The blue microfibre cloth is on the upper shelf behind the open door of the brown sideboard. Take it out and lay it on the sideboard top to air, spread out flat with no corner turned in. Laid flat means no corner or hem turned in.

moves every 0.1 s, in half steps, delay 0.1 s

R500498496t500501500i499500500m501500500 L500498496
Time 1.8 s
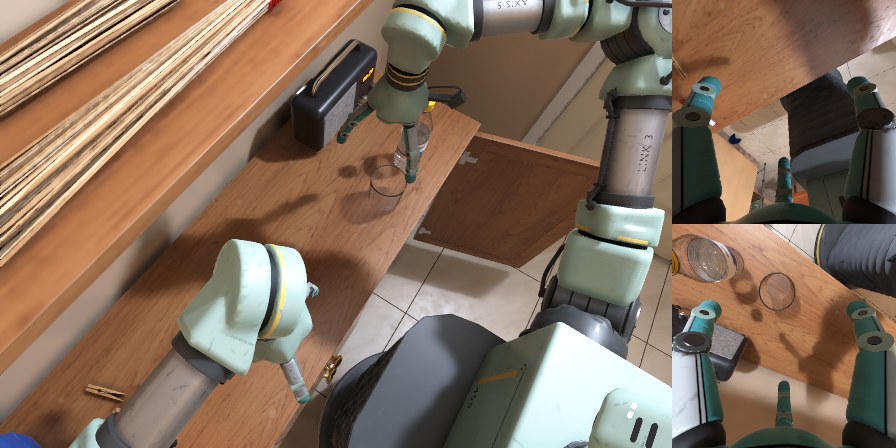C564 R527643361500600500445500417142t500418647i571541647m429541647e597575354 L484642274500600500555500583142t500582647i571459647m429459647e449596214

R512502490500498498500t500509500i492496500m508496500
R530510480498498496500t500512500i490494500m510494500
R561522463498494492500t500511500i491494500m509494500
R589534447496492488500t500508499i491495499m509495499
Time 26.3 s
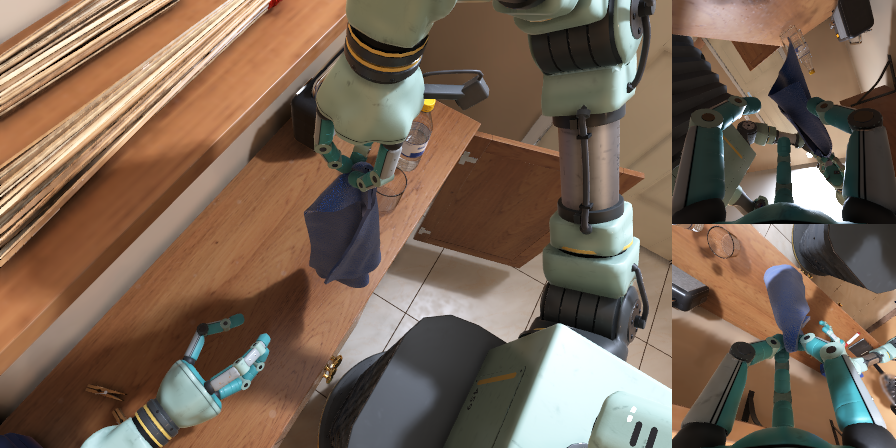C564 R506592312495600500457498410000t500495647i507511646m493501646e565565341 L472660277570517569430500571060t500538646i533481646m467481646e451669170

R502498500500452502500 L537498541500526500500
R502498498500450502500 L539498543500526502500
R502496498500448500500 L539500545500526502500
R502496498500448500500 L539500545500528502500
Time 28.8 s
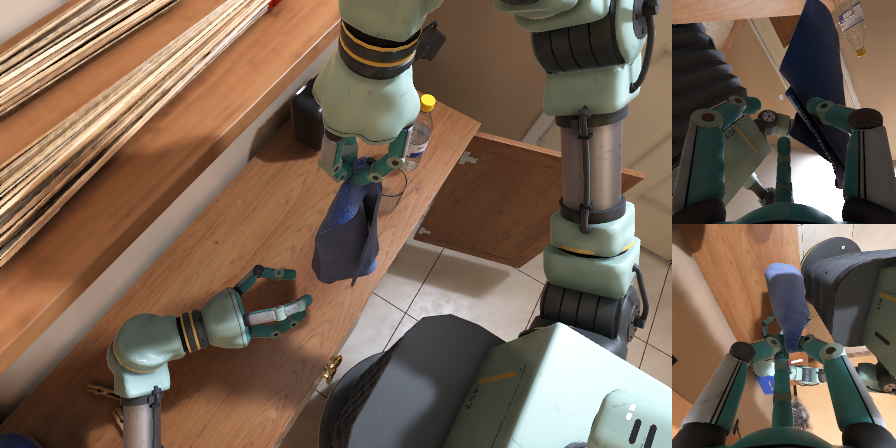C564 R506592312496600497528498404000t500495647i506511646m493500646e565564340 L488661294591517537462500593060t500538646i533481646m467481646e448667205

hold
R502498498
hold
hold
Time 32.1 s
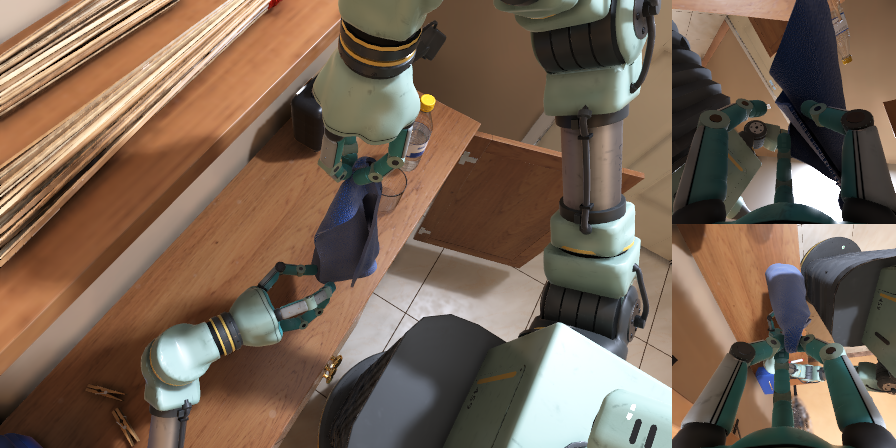C564 R506592312496600497528498404000t500495647i506511646m493500646e565564339 L499660298584518552447500585044t500530646i526485646m474485646e450672202

L530496504500484500500t500496500i496503500m504502500
L524496502500488498500t500496500i496502500m504502500
Lt500496500i496502500m504502500
L510498500t500496500i496502500m504502500
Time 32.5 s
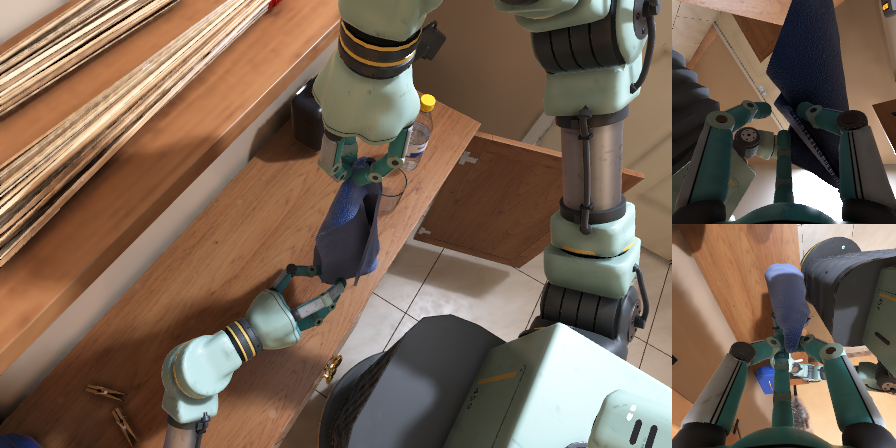C564 R506592312496600497528498404000t500495647i506511646m493500646e565564339 L503660299579518559440500580034t500525646i521488646m478488646e451674199

L504498502t500496500i496502500m504502500
L502498504t500496500i496502500m504502500
Lt500496500i496502500m504502500
L500496504t500496500i496503500m504502500
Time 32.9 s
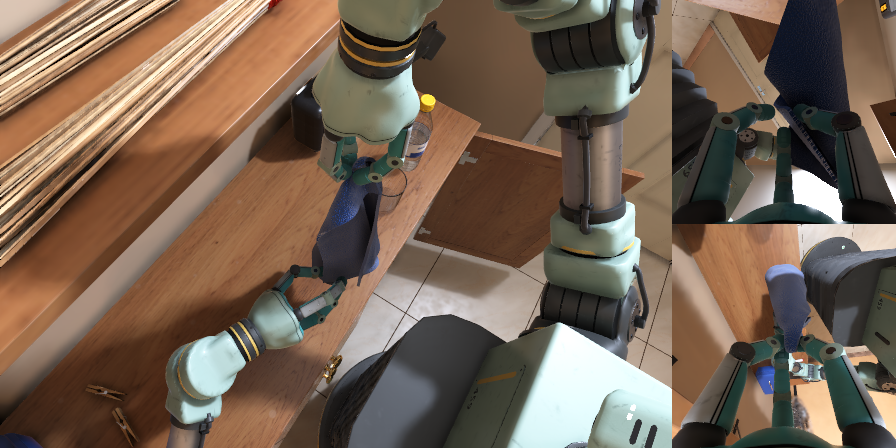C564 R505592312496600497528498404000t500495647i506511646m493500646e565564339 L503660300578517560439501580023t500520646i516490646m483490646e451674199

L500496504t500496500i496503500m504503500
L498498504t500496500i496503500m504503500
L498498504t500496500i496502500m504503500
L498498504t500496500i496502500m504502500
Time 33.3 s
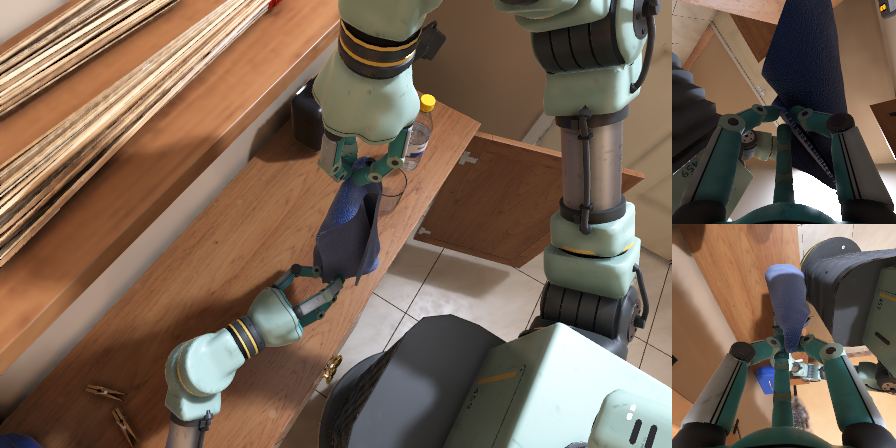C564 R506592312496600497528498404000t500495647i506511646m493500646e565564339 L503660301578517560439501580014t500515646i513493647m487493647e451674200

L498498504t500496500i495502500m504502500
Lt500496500i495503500m505502500
L500498502t500496500i495503500m505503500
Lt500495500i495503499m505503499
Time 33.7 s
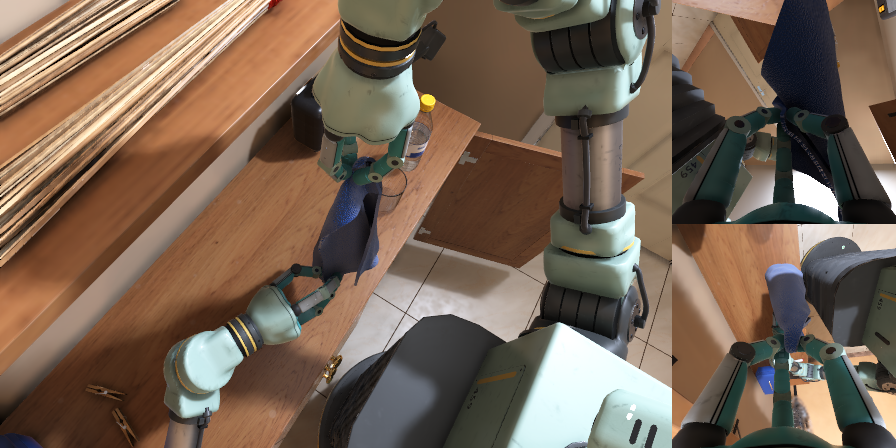C564 R505592312496600497528498404000t500495647i506511646m493500646e565564339 L502660301578517560439501580006t500512647i509495647m491495647e451674201

Lt500494500i494504499m506504499
Lt500493499i493504499m507504499
Lt500496498i495503497m505503497
Lt500482490i478513485m522513485
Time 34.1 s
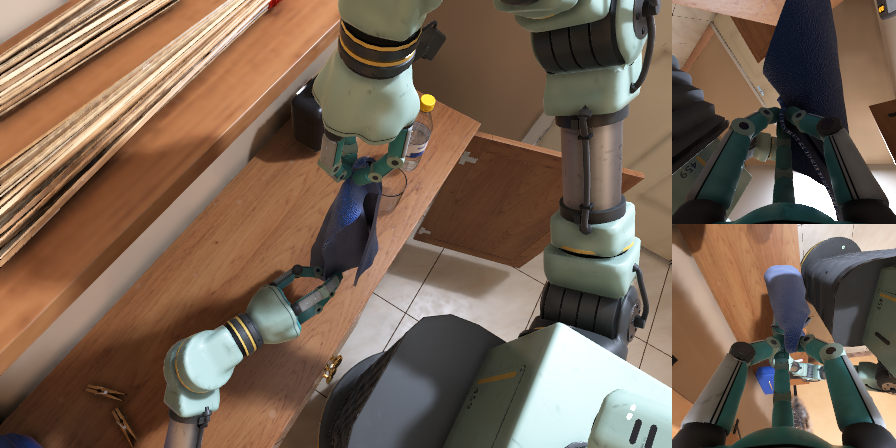C564 R506592312496600497528498404000t500495647i506511646m493500646e565564339 L502660302578517560439501580005t500511649i508495650m492495649e451674201

Lt500469480i464521468m535521469
Lt500462472i457525454m542525455
hold
Li461526455
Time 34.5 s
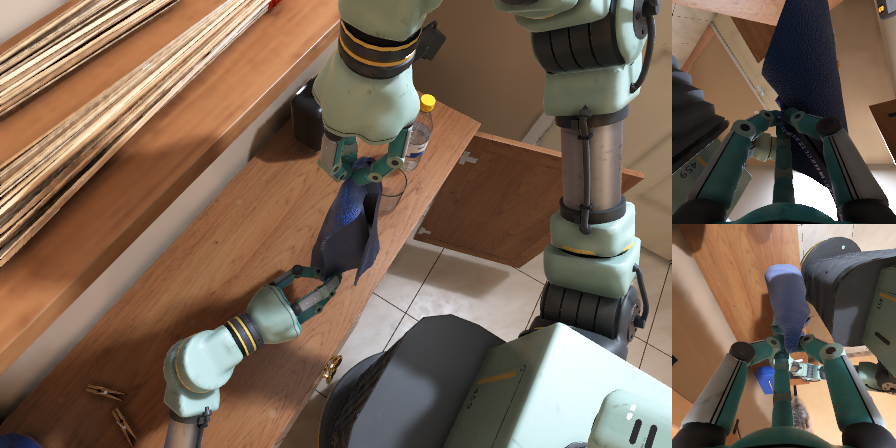C564 R506592312496600497528498404000t500495647i506511646m493500646e565564339 L502660302578517560439500580000t500509648i504494648m493495648e451674201

hold
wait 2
R506504498 L494490480498498504500
R510514498500502500500 L483482460494494508500
R516526500502502498500 L469468432488490514500
